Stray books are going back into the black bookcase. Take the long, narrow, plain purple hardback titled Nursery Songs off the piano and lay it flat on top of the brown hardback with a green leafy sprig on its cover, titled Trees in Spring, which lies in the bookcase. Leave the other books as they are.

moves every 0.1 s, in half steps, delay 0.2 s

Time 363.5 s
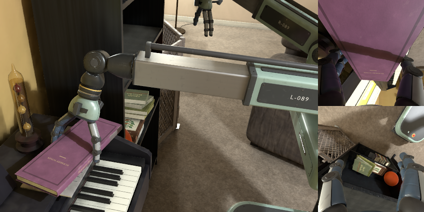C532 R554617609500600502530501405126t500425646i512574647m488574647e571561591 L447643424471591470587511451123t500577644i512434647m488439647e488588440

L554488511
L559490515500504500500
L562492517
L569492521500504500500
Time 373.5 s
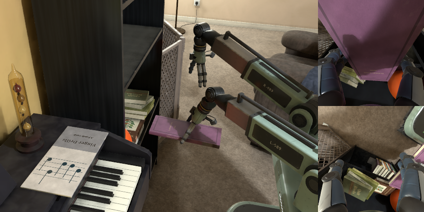C532 R554680609500600501530501405126t500425646i512574647m488574647e570625591 L540714544464590524466512407123t500577644i512434647m488439647e576658509

hold
L498496499
L493496500501502503500
L485496502
L477498503
L468498506499500502500
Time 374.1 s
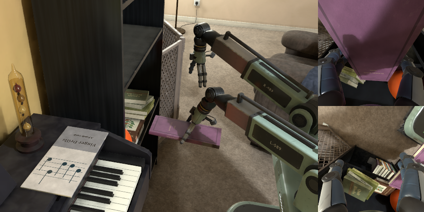C532 R554681609500600501530501405126t500425646i512574647m488574647e571625591 L540714545464590524466512407123t500577644i512434647m488439647e576659509

L460500508501500503500
L452500510500500504500
L450502509
L447502510500500504500
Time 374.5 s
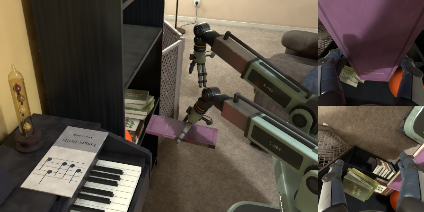C532 R554681609500600501530501405126t500425646i512574647m488574647e571625591 L535714546463590524465511407123t500577644i512434647m488439647e572659511

L447502510
L447500510500500504500
L447500510501500505500
L448498513
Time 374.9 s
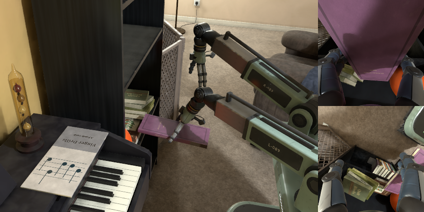C532 R554681609500600501530501405126t500425646i512574647m488574647e571625591 L526715548461589524465510407123t500577644i512434647m488439647e565660513

L447500515501502505500
L444498515
L443500513
L445500514501500503500
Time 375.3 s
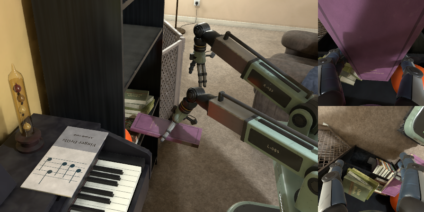C532 R554681609500600501530501405126t500425646i512574647m488574647e571625591 L518716550459588525465510407123t500577644i512434647m488439647e559661516

L446500512
L445500509501500503500
L444500508501500503500
L444500511500500504500
